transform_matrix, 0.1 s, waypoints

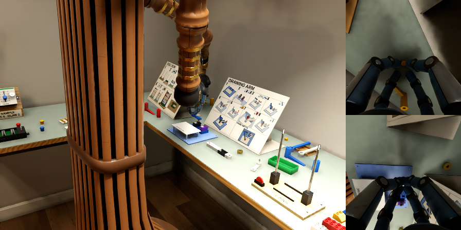R 499 193 89, 3 0 -100, 69 -72 2, 1, tips 0 -10 179, 10 0 178, 0 10 180, -11 0 179. L 762 437 44, 0 0 -100, -100 -5 0, 24, tips 0 22 179, 22 0 179, 0 -22 179, -22 0 179. Base. Camera -525 -964 652, 57 74 -36, 80 -59 4
right matrix: 0.721 0.693 0.030 0.499 0.693 -0.721 -0.005 0.193 0.019 0.025 -1.000 0.089; gripper: 0.001; thumb: 0.000 -0.010 0.179; index: 0.010 0.000 0.178; middle: 0.000 0.010 0.180; ring: -0.011 0.000 0.179
left matrix: 0.048 -0.999 0.002 0.762 -0.999 -0.048 -0.001 0.437 0.001 -0.002 -1.000 0.044; gripper: 0.024; thumb: 0.000 0.022 0.179; index: 0.022 0.000 0.179; middle: 0.000 -0.022 0.179; ring: -0.022 0.000 0.179
base: 0.000 0.000 0.000

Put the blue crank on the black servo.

right matrix: 0.721 0.692 0.028 0.499 0.693 -0.721 -0.002 0.192 0.019 0.020 -1.000 0.089; gripper: 0.000; thumb: 0.000 -0.003 0.175; index: -0.001 -0.001 0.172; middle: 0.001 0.000 0.175; ring: -0.004 0.000 0.175
left matrix: 0.048 -0.999 0.001 0.762 -0.999 -0.048 -0.001 0.438 0.001 -0.001 -1.000 0.044; gripper: 0.025
